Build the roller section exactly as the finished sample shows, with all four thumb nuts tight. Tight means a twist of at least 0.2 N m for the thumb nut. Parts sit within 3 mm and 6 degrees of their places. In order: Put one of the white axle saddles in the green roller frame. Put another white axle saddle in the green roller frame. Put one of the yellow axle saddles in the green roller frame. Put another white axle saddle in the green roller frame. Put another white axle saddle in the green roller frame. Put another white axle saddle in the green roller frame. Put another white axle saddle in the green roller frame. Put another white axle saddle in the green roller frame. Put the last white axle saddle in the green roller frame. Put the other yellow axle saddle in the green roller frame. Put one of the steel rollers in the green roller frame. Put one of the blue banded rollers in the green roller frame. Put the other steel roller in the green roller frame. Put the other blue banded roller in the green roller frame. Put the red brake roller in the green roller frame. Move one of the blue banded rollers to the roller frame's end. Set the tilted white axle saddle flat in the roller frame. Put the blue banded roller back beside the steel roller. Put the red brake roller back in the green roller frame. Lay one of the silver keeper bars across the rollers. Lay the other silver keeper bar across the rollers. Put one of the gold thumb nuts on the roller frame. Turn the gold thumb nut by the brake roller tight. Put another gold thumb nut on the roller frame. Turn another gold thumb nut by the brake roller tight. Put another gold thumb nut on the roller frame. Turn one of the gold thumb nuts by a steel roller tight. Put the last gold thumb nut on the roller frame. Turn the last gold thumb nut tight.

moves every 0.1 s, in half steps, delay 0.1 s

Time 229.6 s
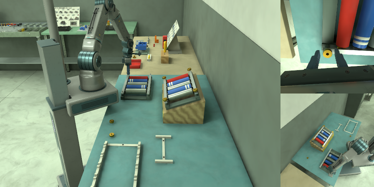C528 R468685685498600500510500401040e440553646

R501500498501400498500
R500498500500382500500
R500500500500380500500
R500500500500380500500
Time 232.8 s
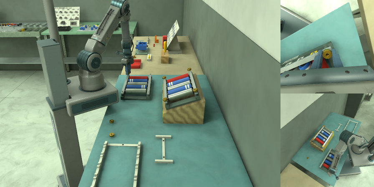C528 R468686685500600500552500586025e464555635

R500500500500622500500
R500500500500622500500
R500502500500620500500
R502500501500620500500
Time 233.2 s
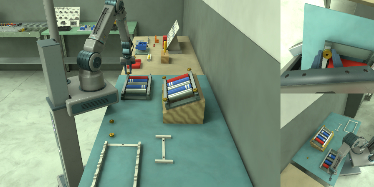C528 R468686685500600500599500513025e456553639

R502500501500622500500
R502500501500622500500
R502500501500620500500
R500500500500620500500e449504522
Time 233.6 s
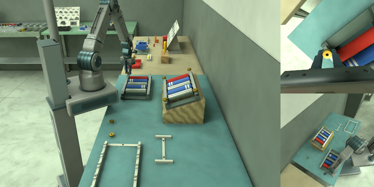C528 R468686685500600500572500430025e447553643

R500500500500620500500
R500500500500620500500
R500502500500620500500
R500502500500620500500
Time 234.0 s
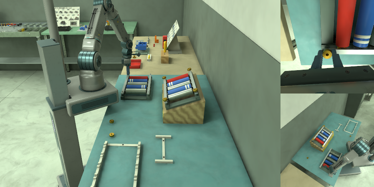C528 R468686685500600500491500400025e437554648

R498502499498622499500
R498502499498622499500
R499502497500612500500
R499502497500570500500
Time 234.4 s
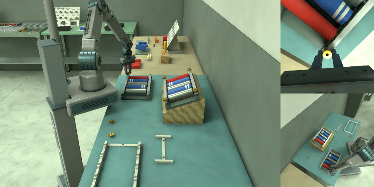C528 R467686685500600500416500445025e427557652

R499502497500526500500
hold
hold
R499502497500498500515
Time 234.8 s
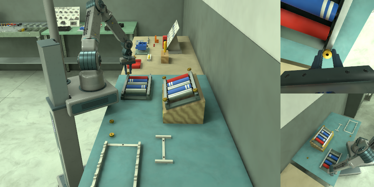C528 R467686685500600500407500464024e424558653

R499502497500498500511
hold
hold
R502500501500474500500
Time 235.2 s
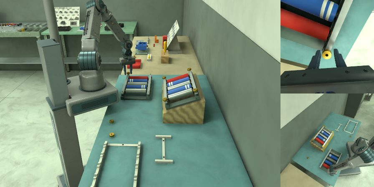C528 R467687685500600500407500464035e425558653

R502498501500426500500
R502498501500390500500
R500500500500380500500
R500500500500380500500
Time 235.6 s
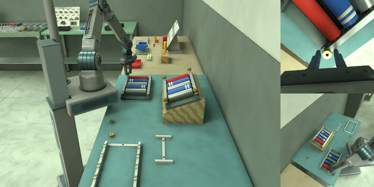C528 R467687685500600500442500418035e430556651

R500498500500378500500
R500500500500378500500
R500500500500380500500
R500500500500380500500
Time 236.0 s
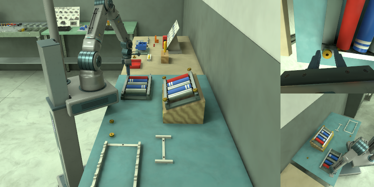C528 R467687685500600500528500404035e439554647

R501498498500380500500
R501498498500380500500
R500500500500380500500
R500500500500380500500
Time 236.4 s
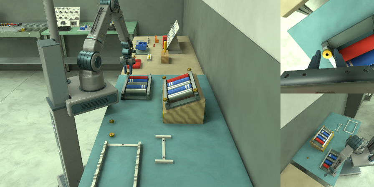C528 R468686685500600501592500462035e448553643

R500500500500380500500
R501500498500380500500
R501500498500380500500
R500500500500380500500
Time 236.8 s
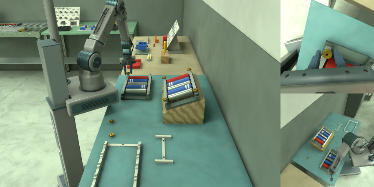C528 R468686685500600501588500548035e457554639

R502500501500378500500
R502500501500378500500
R500500500500380500500e537514483
R500500500500380500500
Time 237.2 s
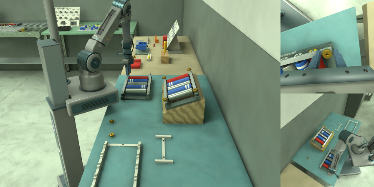C528 R468686686500600500516500599035e467556634

R500500500500380500500
R500500500500406500464
R500500500500454500500
hold
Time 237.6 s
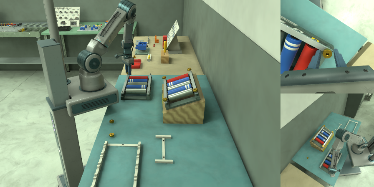C528 R468686686500600500445500583024e474559630

hold
R500500500500528500500
R500500500500576500500
R498500499500610500500
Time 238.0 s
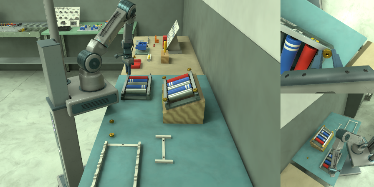C528 R468686686500600500456500590024e474559631

R498500499500620500500
R498500499500620500500
R498500499500620500500
R498500499500620500500
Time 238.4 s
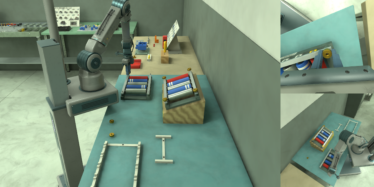C528 R468686685500600500542500591024e466556634

R497502501500622500500
R497502501500622500500
R499502502500620500500
R499500502500620500500
